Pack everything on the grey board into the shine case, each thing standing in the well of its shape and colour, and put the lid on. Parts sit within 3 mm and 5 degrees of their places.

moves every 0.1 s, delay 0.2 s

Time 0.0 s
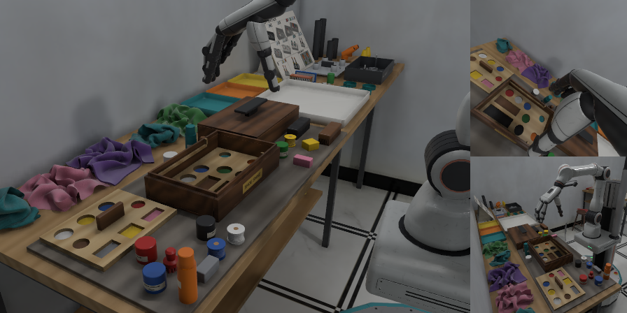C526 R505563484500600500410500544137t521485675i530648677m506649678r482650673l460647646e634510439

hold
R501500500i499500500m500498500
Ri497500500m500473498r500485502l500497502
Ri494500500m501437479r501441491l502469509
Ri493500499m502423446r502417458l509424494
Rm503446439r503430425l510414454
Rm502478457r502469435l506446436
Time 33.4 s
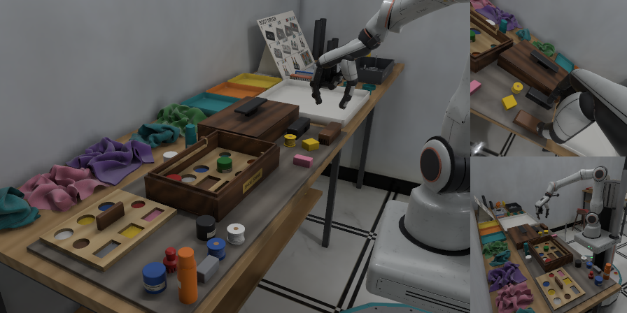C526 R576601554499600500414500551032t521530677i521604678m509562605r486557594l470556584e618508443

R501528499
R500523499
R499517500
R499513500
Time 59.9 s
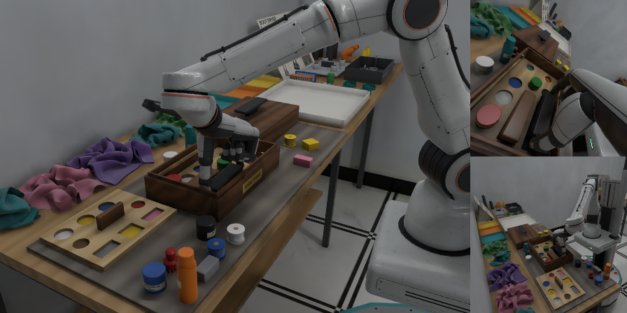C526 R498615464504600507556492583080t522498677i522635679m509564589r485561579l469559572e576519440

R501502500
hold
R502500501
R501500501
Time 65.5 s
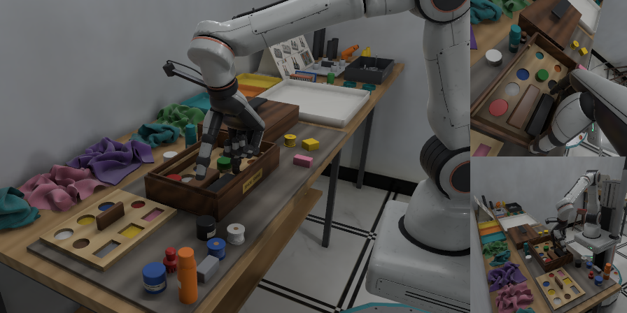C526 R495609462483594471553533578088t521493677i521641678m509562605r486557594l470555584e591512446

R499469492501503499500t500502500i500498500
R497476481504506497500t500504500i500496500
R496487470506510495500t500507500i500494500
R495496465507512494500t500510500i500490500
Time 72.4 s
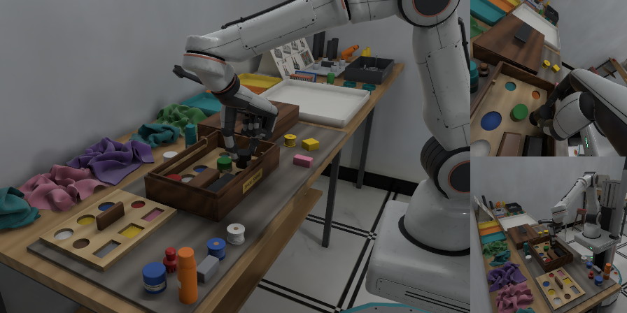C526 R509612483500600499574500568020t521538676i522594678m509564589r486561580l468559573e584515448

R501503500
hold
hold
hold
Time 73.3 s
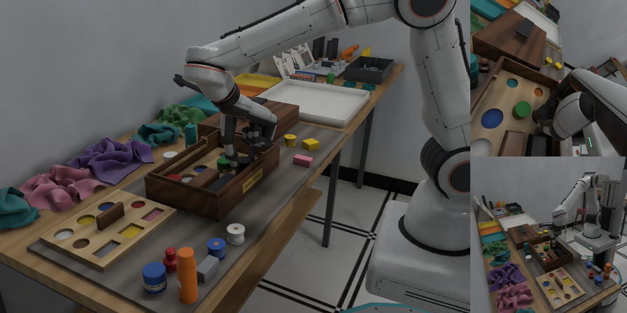C526 R509614483500600499574500568020t521538676i522594678m509564589r486561580l468559573e583515448

hold
R501500500
R501500500
R501501500
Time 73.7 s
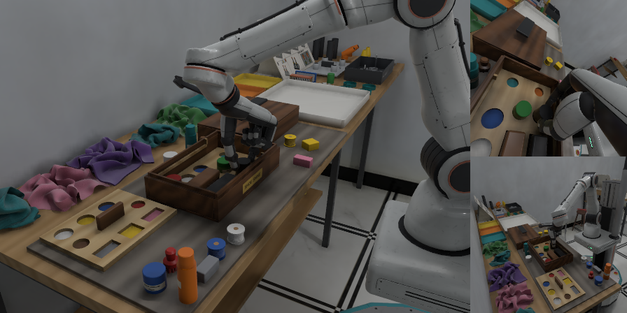C526 R509615483500600499574501568020t521538676i522594678m509564589r486561580l468559573e583515448

hold
R501500500
R501500500
R501501500
R502501501
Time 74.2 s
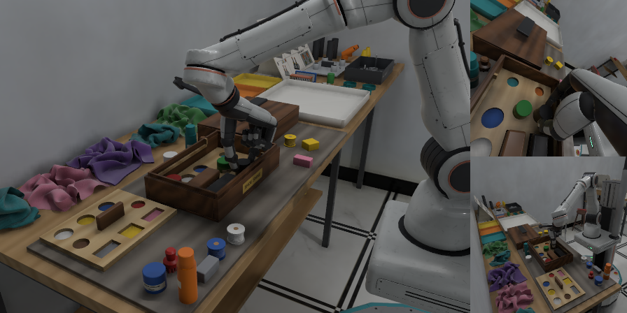C526 R509615483500600499574501568020t521538676i522594678m509564589r486561580l468559573e583515448

R502502501
R501502500
R501502500
hold
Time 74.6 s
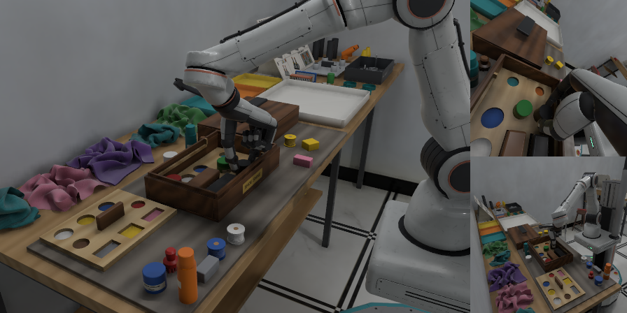C526 R509616483500600499574501568020t521538676i522594678m509564589r486561580l468559573e583515448

R501500501
R501500500
R501500500
hold
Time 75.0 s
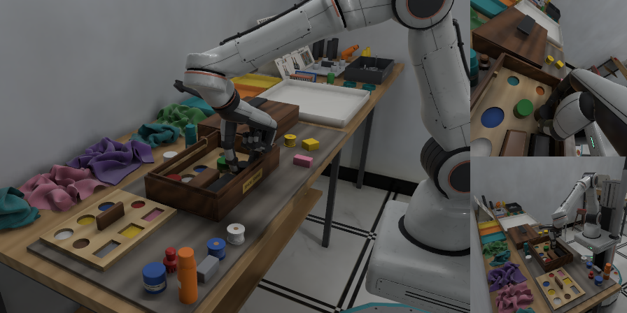C526 R509617483500600499574500568020t521538676i522594678m509564589r486561580l468559573e582515448

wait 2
Rt500505499i500496499
Rt501500500i500499500
Rt500499500i500501500
Rt500498500i500501500
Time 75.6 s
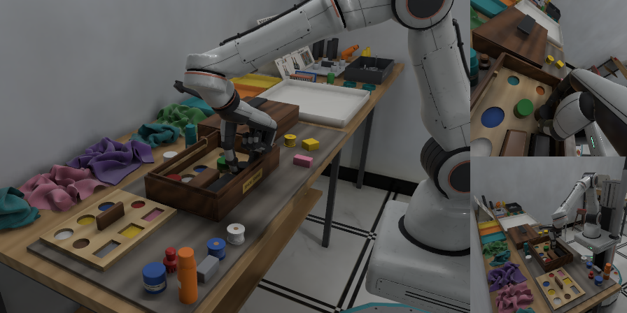C526 R509617483500600499574500568020t521538676i521594678m509564589r486561580l468559573e582515448

Ri500502500
Rt500499500
hold
R501500500m500499502r500499502l500499502
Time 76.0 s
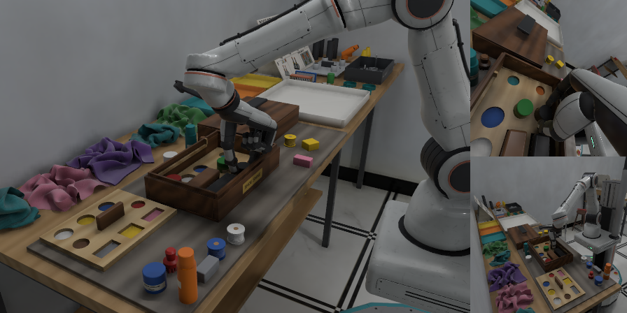C526 R509617483500600499574501568024t522536677i521597678m509564589r486561580l468559573e582515448

Rm500499508r500500505l500500504
Ri500501500m500497511r500498505l501499505
Rm500497507r500495506l501499505
R501497501t500499500m500498506r500497506l502496505
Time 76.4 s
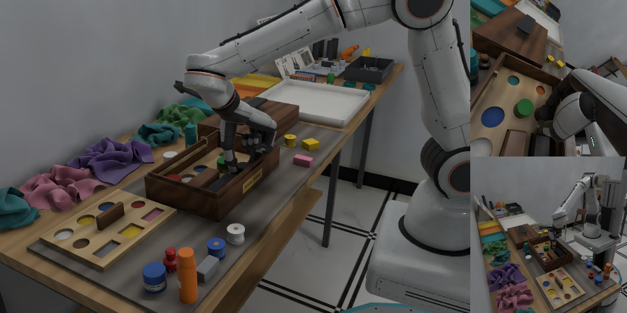C526 R509617483500600499574501568023t522535677i522598678m509561598r486559585l469558577e582515448

R501494501m499500503r500498505l501498505
R501488500m499500503l501498504
R501482500m500501503r500500503
R501475500l500500502
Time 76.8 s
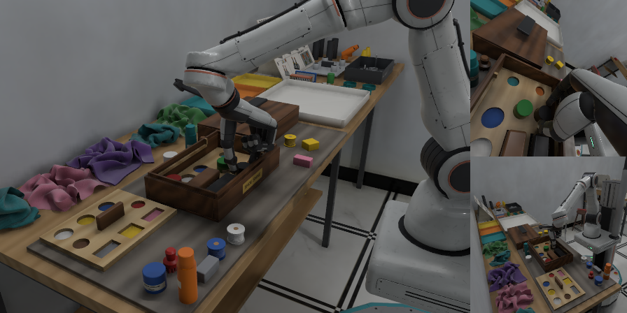C526 R509615483500600499573501568023t521535677i522598678m509560602r486556590l470555583e583515448

R501470501m500501502r500501502
R499467503500499500500m500501502r500501502
R495466506500497500500
R488472512500494500500
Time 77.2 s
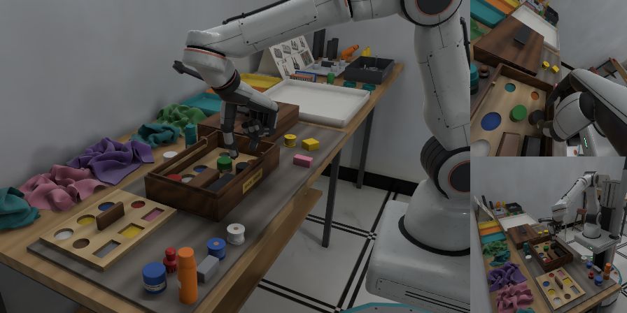C526 R508603483499600499573501568024t521535677i522599678m509561605r486557593l469555585e587514448

R478480521500490499500
R471489527500488499500
R467496530501486500500
R466498532501485501500
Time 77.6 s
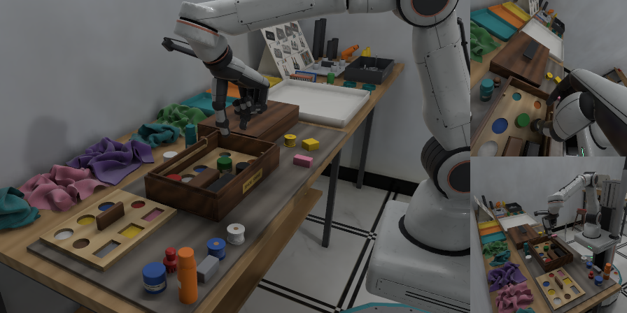C526 R500593491501600499563500577024t521535677i522599678m509561605r486557594l469555585e582516450

R466498532501485501500
R467498532501485502500
R468499531501485502500
R471500529501487502500
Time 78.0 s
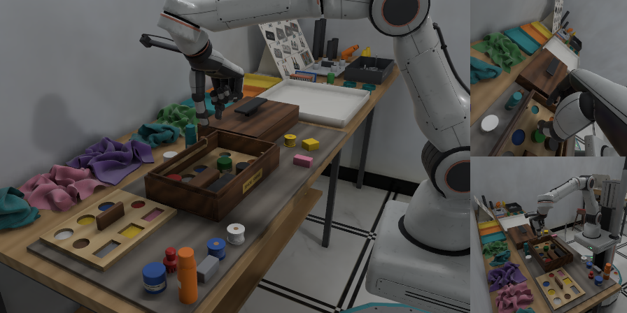C526 R485593505502600499545500589024t521535677i522599678m509561605r486557594l469555585e573520454

R475503525501489502500
R482508517501492502500
R491513508500495502500
R497515503
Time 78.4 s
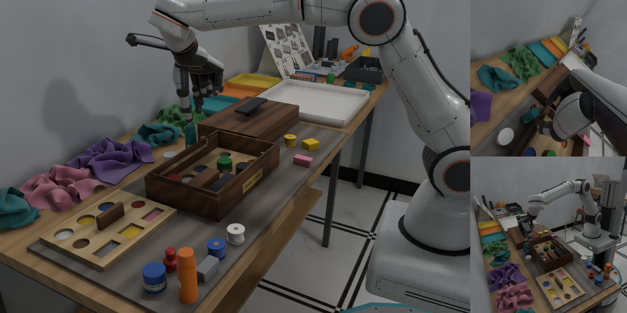C526 R473595516502600499529500596024t521535677i522599678m509561605r486557594l469555585e567525458

R500513501
R500512500501500501500
R501512500
R501511500
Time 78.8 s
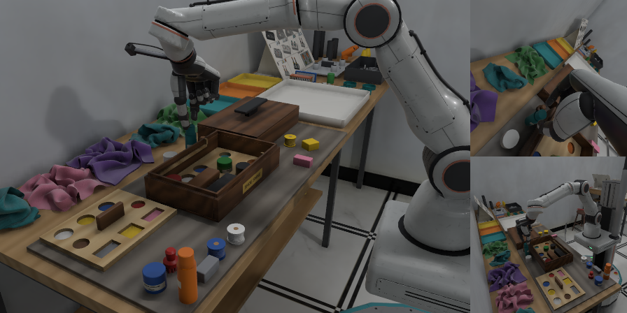C526 R473602517501600500528500596024t521535677i522599678m509561605r486557594l469555585e567526458

R501508500
R501506500
hold
hold
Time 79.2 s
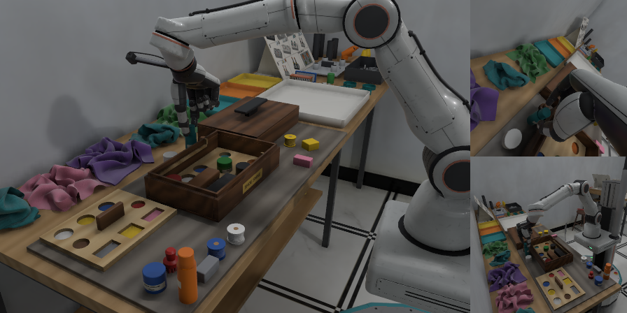C526 R473605517500600500528500596024t521535677i522599678m509561605r486557594l469555585e566526458

hold
R502499499t500501500i500499500
Rt500505499i500495499m500500498r500500498l501501498
Rt500505500i500495500m499500500r499500500l501500500
Rr500500501
